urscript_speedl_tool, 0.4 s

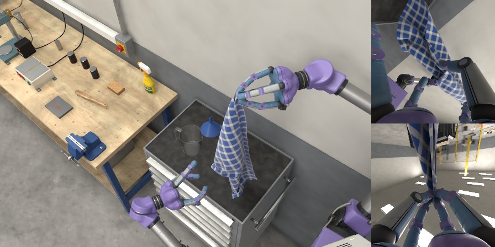R 120 862 731, -97 2 -25, 14 -77 -62, 0, tips 0 -9 181, 14 2 182, 2 10 183, -13 -2 181. L -40 1350 669, 90 6 44, -44 14 89, 49, tips 0 35 179, 146 0 157, 0 -34 179, -146 0 157. Camera 1640, -6 81 59, 100 7 0

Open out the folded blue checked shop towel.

speedl(in_tool([0.000, 0.000, 0.000, 0.00, 0.00, 0.00]), a=5) # right
rq_move(255) # right
set_thumb([0.000, 0.000, 0.000]) # right
set_index([0.000, 0.000, 0.000]) # right
set_middle([0.000, 0.000, 0.000]) # right
set_ring([0.000, 0.000, 0.000]) # right
speedl(in_tool([-0.001, 0.005, -0.095, -0.09, 0.05, -0.01]), a=5) # left
rq_move(190) # left
set_thumb([0.000, 0.000, 0.000]) # left
set_index([0.000, 0.000, 0.000]) # left
set_middle([0.000, 0.000, 0.000]) # left
set_ring([0.000, 0.000, 0.000]) # left
